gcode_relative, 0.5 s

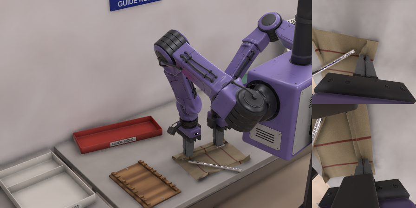R 381 -45 826, 1 0 -100, 97 -23 1, 6. L 413 95 826, 1 0 -100, 97 -24 1, 6. Base. Camera -582 1209 1815, 64 -61 -46, -70 -72 -2

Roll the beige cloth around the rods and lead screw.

T1 G91 G1 X0.8 Y-0.1 Z0.0 A0.0 B0.0 C0.0 S5.0
T2 G91 G1 X-0.4 Y-0.5 Z-0.1 A0.0 B0.1 C0.0 S5.8
